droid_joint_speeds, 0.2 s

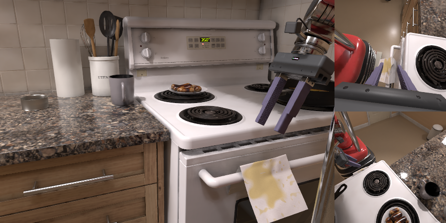R joints -70 4 124 28 64 -125, 34 387 950, -45 1 -89, 0 100 0, 51. Camera -379 -28 1138, 34 90 -29, 94 -35 0

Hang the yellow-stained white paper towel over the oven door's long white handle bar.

[0.02, -0.22, -0.11, -0.07, 0.30, 0.15, 0.61]
